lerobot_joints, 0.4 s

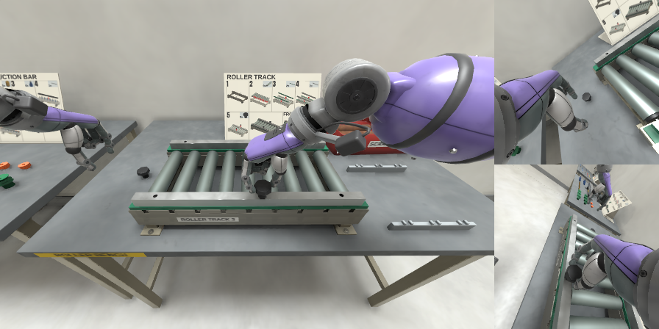R joints 127 46 -80 118 99 -62 -3, 449 -32 949, 0 0 -100, 26 97 0, 14, tips 0 26 125, 29 65 126, 6 44 70, -10 41 62. L joints 116 79 -65 110 75 -75 32, 527 358 967, 0 0 -100, -100 -1 0, 33, tips 15 -13 124, 15 -80 126, 6 -43 74, -10 -40 66. Torso joints 312. Base. Head 0 39. Camera 202 0 1204, 78 0 -63, 0 -100 0
{"right_j1.pos": 126.7, "right_j2.pos": 46.4, "right_j3.pos": -80.3, "right_j4.pos": 117.8, "right_j5.pos": 99.0, "right_j6.pos": -62.3, "right_j7.pos": -2.9, "right_grip.pos": 14, "right_thumb_x.pos": 0.3, "right_thumb_y.pos": 25.8, "right_thumb_z.pos": 124.8, "right_index_x.pos": 29.1, "right_index_y.pos": 64.6, "right_index_z.pos": 125.5, "right_middle_x.pos": 6.4, "right_middle_y.pos": 44.3, "right_middle_z.pos": 69.5, "right_ring_x.pos": -9.8, "right_ring_y.pos": 41.2, "right_ring_z.pos": 61.9, "left_j1.pos": 116.0, "left_j2.pos": 78.7, "left_j3.pos": -65.2, "left_j4.pos": 110.2, "left_j5.pos": 75.3, "left_j6.pos": -74.9, "left_j7.pos": 32.1, "left_grip.pos": 35, "left_thumb_x.pos": 15.2, "left_thumb_y.pos": -13.3, "left_thumb_z.pos": 124.2, "left_index_x.pos": 15.2, "left_index_y.pos": -80.2, "left_index_z.pos": 125.7, "left_middle_x.pos": 6.2, "left_middle_y.pos": -43.4, "left_middle_z.pos": 74.1, "left_ring_x.pos": -10.0, "left_ring_y.pos": -39.9, "left_ring_z.pos": 65.6, "t1.pos": 311.7, "forward.pos": 0.0, "left.pos": 0.0, "turn_left.pos": 0.0, "pan.pos": 0.0, "tilt.pos": 38.9}

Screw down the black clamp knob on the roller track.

{"right_j1.pos": 126.8, "right_j2.pos": 46.4, "right_j3.pos": -80.4, "right_j4.pos": 117.9, "right_j5.pos": 98.9, "right_j6.pos": -62.3, "right_j7.pos": -2.7, "right_grip.pos": 5, "right_thumb_x.pos": 16.3, "right_thumb_y.pos": 34.9, "right_thumb_z.pos": 122.1, "right_index_x.pos": 18.6, "right_index_y.pos": 56.2, "right_index_z.pos": 122.5, "right_middle_x.pos": 6.4, "right_middle_y.pos": 44.3, "right_middle_z.pos": 68.7, "right_ring_x.pos": -9.8, "right_ring_y.pos": 41.2, "right_ring_z.pos": 61.6, "left_j1.pos": 116.0, "left_j2.pos": 78.7, "left_j3.pos": -65.2, "left_j4.pos": 110.2, "left_j5.pos": 75.3, "left_j6.pos": -74.9, "left_j7.pos": 32.1, "left_grip.pos": 35, "left_thumb_x.pos": 15.5, "left_thumb_y.pos": -12.8, "left_thumb_z.pos": 124.2, "left_index_x.pos": 15.2, "left_index_y.pos": -80.4, "left_index_z.pos": 125.7, "left_middle_x.pos": 5.8, "left_middle_y.pos": -44.1, "left_middle_z.pos": 73.4, "left_ring_x.pos": -10.0, "left_ring_y.pos": -39.9, "left_ring_z.pos": 65.5, "t1.pos": 311.7, "forward.pos": 0.0, "left.pos": -0.1, "turn_left.pos": 0.0, "pan.pos": 0.0, "tilt.pos": 38.9}
